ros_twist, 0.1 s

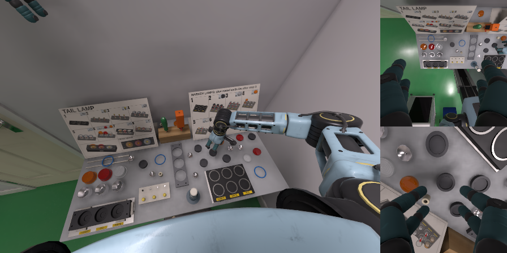R 421 -206 91, 0 -1 -100, -65 76 0, 50, tips 19 -33 131, 19 33 131, -19 33 131, -19 -33 131. L 490 285 647, 0 0 -100, 0 -100 0, 112, tips 19 66 131, 19 -66 131, -19 -66 131, -19 66 131. Base. Head -10 54. Camera 126 -14 711, 58 -11 -81, -18 -98 0

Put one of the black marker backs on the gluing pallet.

right_twist: {linear: {x: -0.006, y: 0.003, z: -0.025}, angular: {x: 0.00, y: 0.00, z: 0.00}}
right_gripper: {position: 0.050}
right_thumb: {thumb_x: 0.000, thumb_y: 0.000, thumb_z: 0.000}
right_index: {index_x: 0.000, index_y: 0.000, index_z: 0.000}
right_middle: {middle_x: 0.000, middle_y: 0.000, middle_z: 0.000}
right_ring: {ring_x: 0.000, ring_y: 0.000, ring_z: 0.000}
left_twist: {linear: {x: 0.000, y: 0.000, z: 0.000}, angular: {x: 0.00, y: 0.00, z: 0.00}}
left_gripper: {position: 0.112}
left_thumb: {thumb_x: 0.000, thumb_y: 0.000, thumb_z: 0.000}
left_index: {index_x: 0.000, index_y: 0.000, index_z: 0.000}
left_middle: {middle_x: 0.000, middle_y: 0.000, middle_z: 0.000}
left_ring: {ring_x: 0.000, ring_y: 0.000, ring_z: 0.000}
cmd_vel: {linear: {x: 0.000, y: 0.000}, angular: {z: 0.00}}
head: {pan: 0.00, tilt: 0.00}
